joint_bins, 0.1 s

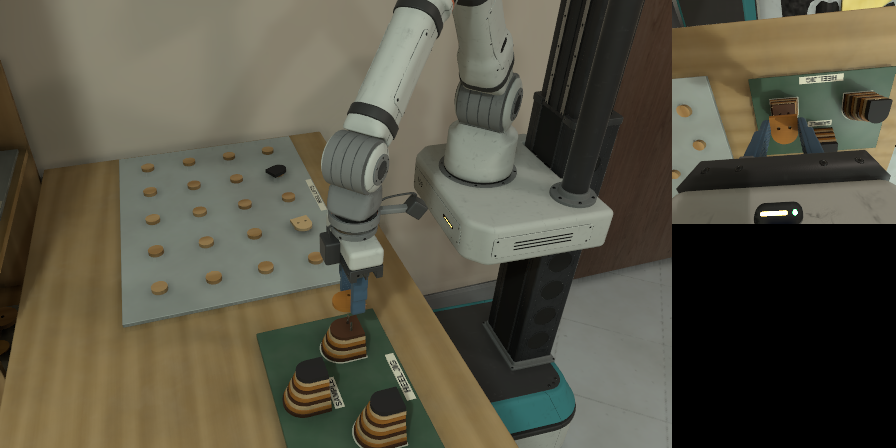R joints -44 30 100 0 50 41, 447 380 118, 0 0 -100, -6 100 0, 38. Torso joints 455. Base. Camera 630 1005 709, -20 -79 -58, -97 25 0

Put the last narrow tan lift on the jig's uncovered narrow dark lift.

128 131 129 128 125 128 66 128 128 128 128
